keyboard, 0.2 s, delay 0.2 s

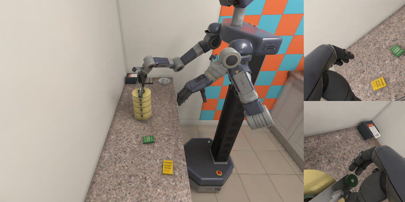R -95 616 1098, 0 100 0, -47 0 88, 37, tips 15 20 124, 24 73 126, 6 73 125, -10 40 66, -22 39 60. L 173 437 606, 0 100 0, 100 0 -3, 96, tips 15 12 123, 21 -106 124, 4 -106 125, -13 -107 122, -28 -104 102. Base. Camera 872, -2 58 81, 100 3 0

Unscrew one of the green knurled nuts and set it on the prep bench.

R> x1 thumb 0 2 0
